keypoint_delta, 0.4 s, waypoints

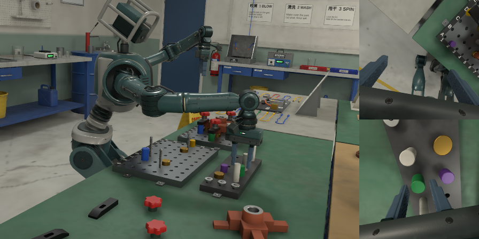R 228 404 1117, -1 100 0, -91 -1 41, 38. L 133 204 1920, 0 100 0, 8 0 -100, 110. Base. Camera 467, 2 24 97, 100 -7 0

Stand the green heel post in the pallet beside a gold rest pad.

R500519500501499499501499499 L500500500 B500500500
